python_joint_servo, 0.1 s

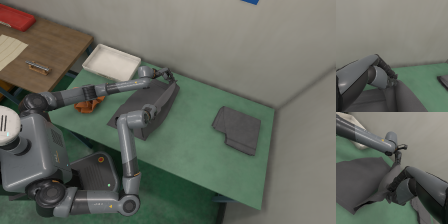R joints 62 41 -40 113 61 -85 22, 573 -5 259, 7 -7 -100, 68 73 0, 0, tips 16 35 124, 24 49 124, 6 50 126, -13 48 121. L joints 48 27 -21 63 20 -48 84, 839 231 152, 50 -53 -68, -73 -68 0, 0, tips 16 -39 125, 24 -53 126, 6 -54 125, -13 -48 121. Torso joints 605. Base. Camera 434 -388 1162, 25 37 -90, 90 -42 8
right.servo_j([1.087, 0.709, -0.692, 1.966, 1.062, -1.487, 0.392])
right.gripper.move(0.000)
right.move_thumb(0.016, 0.035, 0.124)
right.move_index(0.024, 0.049, 0.124)
right.move_middle(0.006, 0.050, 0.126)
right.move_ring(-0.013, 0.048, 0.121)
left.servo_j([0.843, 0.465, -0.363, 1.106, 0.343, -0.845, 1.466])
left.gripper.move(0.000)
left.move_thumb(0.016, -0.039, 0.125)
left.move_index(0.024, -0.053, 0.126)
left.move_middle(0.006, -0.054, 0.125)
left.move_ring(-0.013, -0.048, 0.121)
torso.move(0.605)
base.move(0.000, 0.000, 0.000)

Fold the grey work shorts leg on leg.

right.servo_j([1.093, 0.710, -0.728, 1.999, 1.010, -1.497, 0.409])
right.move_thumb(0.020, 0.065, 0.111)
right.move_index(0.023, 0.033, 0.117)
right.move_middle(0.006, 0.039, 0.120)
left.servo_j([0.826, 0.465, -0.354, 1.116, 0.340, -0.819, 1.472])
left.move_thumb(0.021, -0.071, 0.110)
left.move_index(0.022, -0.033, 0.117)
left.move_middle(0.006, -0.046, 0.121)
left.move_ring(-0.012, -0.048, 0.121)
base.move(0.000, 0.000, 0.001)
